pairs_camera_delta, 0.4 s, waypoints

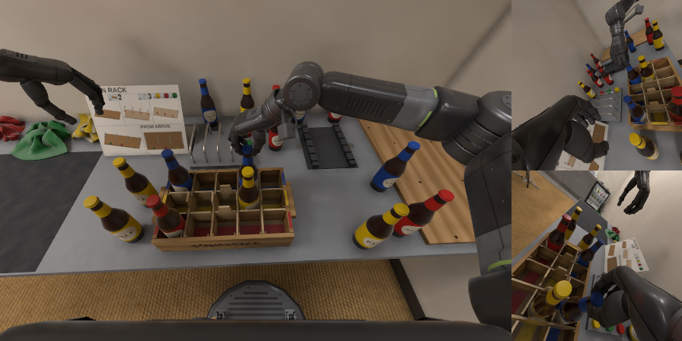R -21 -53 535, -3 57 82, -98 -17 8, 19, tips 15 31 124, 21 64 126, 5 65 125, -13 60 122, -28 62 109. L -379 -126 440, 7 57 82, -82 50 -28, 40, tips 15 -19 125, 21 -74 125, 4 -74 126, -13 -75 122, -28 -76 110. Base. Head 0 52. Camera 1417, 0 -61 -79

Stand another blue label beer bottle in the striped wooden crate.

R: position x=+0 y=+1 z=+1 rotation rx=+0.0 ry=+0.0 rz=+0.0 grip=-15 thumb thumb_x=+1 thumb_y=+15 thumb_z=-5 index index_x=-1 index_y=-11 index_z=-3 middle middle_x=+0 middle_y=-6 middle_z=-2 ring ring_x=+0 ring_y=+0 ring_z=+0 little little_x=+0 little_y=+0 little_z=+0 | L: position x=+0 y=+0 z=+0 grip=+1 thumb thumb_x=+0 thumb_y=+0 thumb_z=+0 middle middle_x=+0 middle_y=+0 middle_z=+0 ring ring_x=+0 ring_y=+0 ring_z=+0 little little_x=+0 little_y=+1 little_z=+0 | base forward=+0 left=+0 turn_left=+0.0 | head pan=-0.1 tilt=+0.0
